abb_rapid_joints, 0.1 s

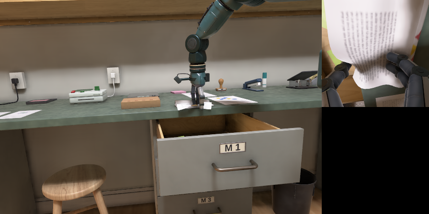R joints -34 -3 62 70 -8 44 42, 532 325 197, 11 -3 -99, 99 0 11, 53, tips 0 -44 122, 10 23 122, -10 23 123. Torso joints 657. Camera -228 532 336, 98 -8 -18, -9 -99 -5
MoveAbsJ [-34.2,-3.1,61.5,70.1,-7.5,44.4,42.3], vmax, fine, tool0;
g_MoveTo 53.0;
Set_thumb [0.0,-44.4,122.0];
Set_index [9.7,23.4,122.4];
Set_middle [-9.7,22.5,122.9];
Set_torso [657.1];

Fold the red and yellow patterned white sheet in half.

MoveAbsJ [-33.9,-2.9,63.1,66.8,-5.6,47.7,40.5], vmax, fine, tool0;
g_MoveTo 52.8;
Set_thumb [0.0,-43.7,122.1];
Set_index [9.7,23.1,122.7];
Set_middle [-9.7,23.4,123.3];
